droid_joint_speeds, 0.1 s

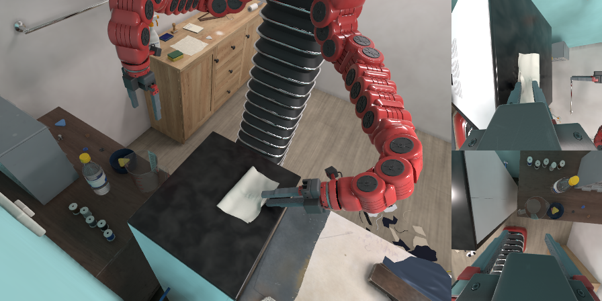R joints 50 37 -32 4 -159 38 -161, 655 -169 565, 0 0 -100, 0 -100 0, 80. L joints 58 29 -15 1 54 -33 -11, 684 271 514, 24 -79 -56, 5 -57 82, 23. Torso joints 886. Camera 1044 313 1102, -57 -29 -77, -53 84 7

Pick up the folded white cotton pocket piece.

[0.01, 0.00, -0.01, 0.00, 0.00, 0.00, 0.01, 0.00, 0.32, 0.00, -0.19, 0.04, -0.03, 0.01, 0.12, 0.59, 0.000]
